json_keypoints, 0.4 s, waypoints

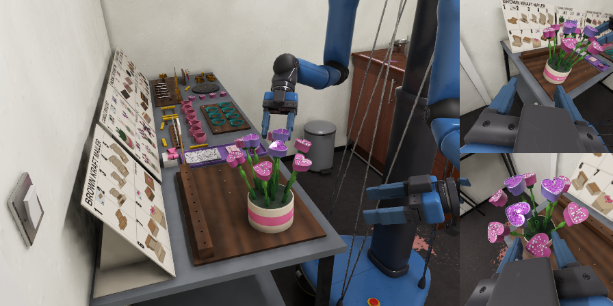R 480 55 235, 47 60 -65, 79 -62 0, 57. L 438 391 205, 66 -66 -36, -71 -71 0, 73. Base. Camera 899 829 660, -30 -83 -48, -93 37 -6
{"right": {"points": [424.1, -17.0, 313.9, 449.8, 78.1, 235.4, 510.2, 30.9, 235.3]}, "left": {"points": [358.6, 470.0, 247.9, 405.4, 358.2, 204.6, 470.8, 423.9, 205.0]}, "base": [0.0, 0.0, 0.000]}

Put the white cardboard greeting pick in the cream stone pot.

{"right": {"points": [408.1, -37.0, 336.0, 433.8, 58.2, 257.5, 494.2, 10.9, 257.5]}, "left": {"points": [358.8, 470.1, 247.7, 405.5, 358.3, 204.5, 470.9, 424.0, 204.9]}, "base": [-0.1, -0.1, 0.000]}
